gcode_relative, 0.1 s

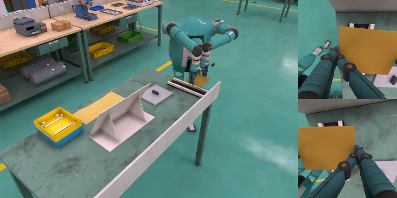R 589 -113 137, 0 1 -100, 67 -74 -1, 0, tips 0 23 142, 12 24 158, -12 23 157. L 511 -22 131, 2 -1 -100, 68 -73 2, 0, tips 0 -26 141, 12 -27 158, -12 -28 158. Base. Camera 2112 -597 1052, -82 8 -57, 9 100 0

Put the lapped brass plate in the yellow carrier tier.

T1 G91 G1 X-0.1 Y-0.2 Z3.1
T1 M100 (middle) 0.0 -1.8 -1.0
T2 G91 G1 X-0.2 Y0.1 Z3.3
T2 M100 (index) 0.0 1.7 -1.0
T2 M100 (middle) 0.0 2.6 -1.1
